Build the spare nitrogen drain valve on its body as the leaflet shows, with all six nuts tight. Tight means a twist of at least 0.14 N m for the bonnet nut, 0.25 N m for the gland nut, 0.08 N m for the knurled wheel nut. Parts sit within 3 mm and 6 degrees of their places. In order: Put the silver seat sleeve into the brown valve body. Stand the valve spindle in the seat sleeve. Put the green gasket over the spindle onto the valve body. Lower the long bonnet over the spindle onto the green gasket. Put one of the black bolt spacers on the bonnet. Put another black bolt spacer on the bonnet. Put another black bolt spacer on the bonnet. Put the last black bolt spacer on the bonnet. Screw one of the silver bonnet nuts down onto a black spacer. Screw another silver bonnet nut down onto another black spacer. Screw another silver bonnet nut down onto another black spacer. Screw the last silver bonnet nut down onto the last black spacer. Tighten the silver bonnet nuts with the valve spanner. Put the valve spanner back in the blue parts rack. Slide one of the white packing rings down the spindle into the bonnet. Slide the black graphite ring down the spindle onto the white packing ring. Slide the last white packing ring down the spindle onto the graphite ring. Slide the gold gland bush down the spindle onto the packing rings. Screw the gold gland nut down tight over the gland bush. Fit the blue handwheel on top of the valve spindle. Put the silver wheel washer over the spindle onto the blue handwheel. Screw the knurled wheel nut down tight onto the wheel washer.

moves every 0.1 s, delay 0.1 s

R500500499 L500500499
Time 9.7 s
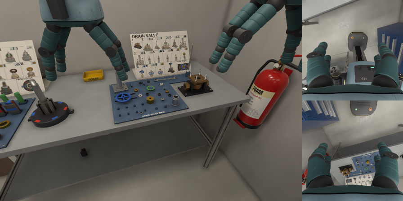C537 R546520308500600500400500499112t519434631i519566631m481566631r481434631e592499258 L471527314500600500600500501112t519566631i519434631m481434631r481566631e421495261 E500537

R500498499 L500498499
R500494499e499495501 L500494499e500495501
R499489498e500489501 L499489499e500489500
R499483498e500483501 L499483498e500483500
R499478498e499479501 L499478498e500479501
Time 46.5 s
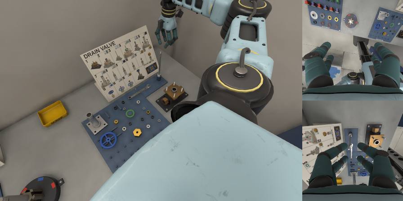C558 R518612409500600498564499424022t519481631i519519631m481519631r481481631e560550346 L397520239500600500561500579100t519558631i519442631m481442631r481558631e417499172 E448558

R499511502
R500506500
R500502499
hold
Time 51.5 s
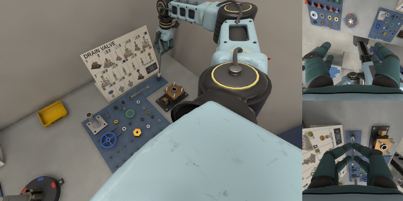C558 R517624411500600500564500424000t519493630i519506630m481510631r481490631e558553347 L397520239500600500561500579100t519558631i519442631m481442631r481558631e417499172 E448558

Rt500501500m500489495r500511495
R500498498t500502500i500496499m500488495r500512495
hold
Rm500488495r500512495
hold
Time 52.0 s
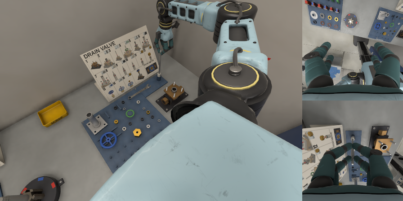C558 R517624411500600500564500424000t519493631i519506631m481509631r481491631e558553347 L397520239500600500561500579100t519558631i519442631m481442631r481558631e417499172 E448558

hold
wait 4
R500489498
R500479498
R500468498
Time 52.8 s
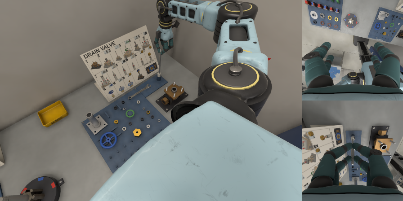C558 R517621410500600500564500424000t519493631i519506631m481509631r481491631e559552347 L397520239500600500561500579100t519558631i519442631m481442631r481558631e417499172 E448558

R502462496
R507459491
R512458483
R518459473
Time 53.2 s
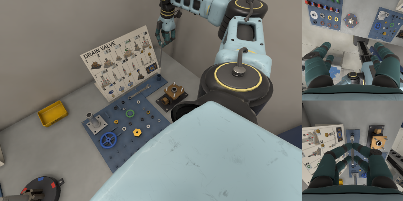C558 R519608408500600500564500424000t519493631i519506631m481509631r481491631e564549345 L397521239500600500561500579100t519558631i519442631m481442631r481558631e417499172 E448558

R523460464
R524463457
R524467452e538497473
R523475449e535500470
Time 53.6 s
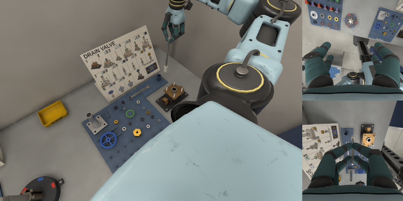C558 R527594395500600502564501424000t519493631i519506631m481509631r481491631e577546336 L397520239500600500561500579100t519558631i519442631m481442631r481558631e416499172 E448558

R522485449e533501468
R521497452e529499468
R519507458e525501470
R515516468
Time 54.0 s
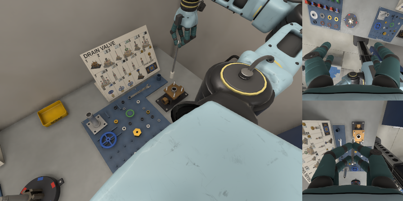C558 R534592379500600501564501424000t519493631i519506631m481509631r481491631e588546325 L397520239500600500561500579100t519558631i519442631m481442631r481558631e416499173 E448558

R511520479
R506520488
R502516494
R501511497
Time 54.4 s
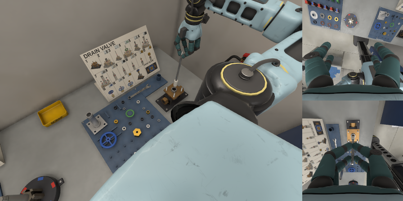C558 R537599374500600500564500424000t519493631i519506631m481509631r481491631e591546320 L396520239500600500561500579100t519558631i519442631m481442631r481558631e416499173 E448558

R500506498
hold
hold
hold
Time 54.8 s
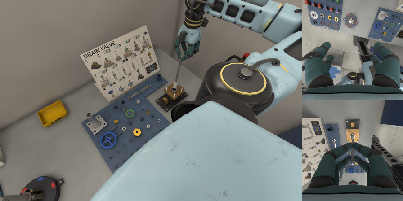C558 R537601373500600500564500424000t519493631i519506631m481509631r481491631e592546320 L397520239500600500561500579100t519558631i519442631m481442631r481558631e416499173 E448558

hold
hold
hold
hold
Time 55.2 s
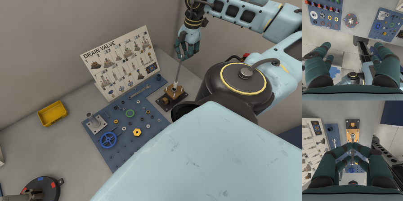C558 R537601374500600500564500424000t519493631i519506631m481509631r481491631e592546320 L397520239500600500561500579100t519558631i519442631m481442631r481558631e416499173 E448558

hold
hold
hold
R501499499
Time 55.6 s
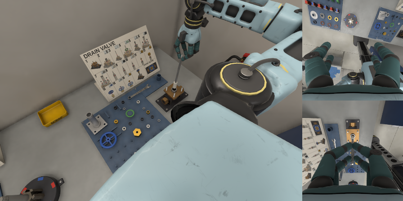C558 R537601374500600500564500424000t519493631i519506631m481509631r481491631e592546320 L397520239500600500561500579100t519558631i519442631m481442631r481558631e416499173 E448558

R500501499500500501500
R500503498
R500505498
R501505498
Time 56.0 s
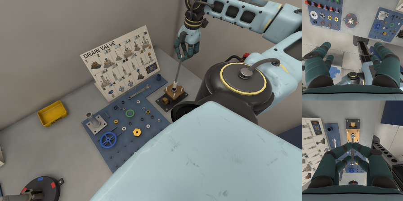C558 R537602374499600500564500424000t519493631i519506631m481509631r481491631e592546320 L397520239500600500561500579100t519558631i519442631m481442631r481558631e416499173 E448558

R501505498
R500505498
R500506498
R500506498
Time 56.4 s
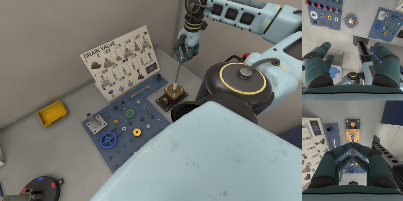C558 R537604374499600500564500424000t519493631i519506631m481509631r481491631e592546320 L397520239500600500561500579100t519558631i519442631m481442631r481558631e416499173 E448558

R500506498
R500505498
R500505498
R500505499
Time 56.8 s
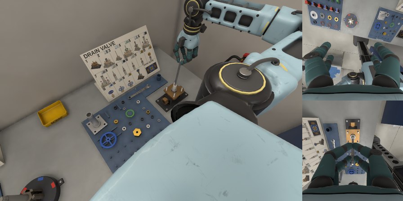C558 R537607373499600500564500424000t519493631i519506631m481509631r481491631e592546320 L397520239500600500561500579100t519558631i519442631m481442631r481558631e416499173 E448558

R500506499
R501506498
R501505498
R501505498
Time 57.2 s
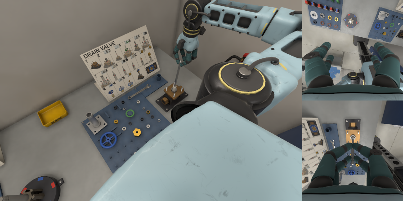C558 R537610373499600500564500424000t519493631i519506631m481509631r481491631e592546320 L397520239500600500561500579100t519558631i519442631m481442631r481558631e416499173 E448558

R500505498
R500506498
R500506498
R500506499
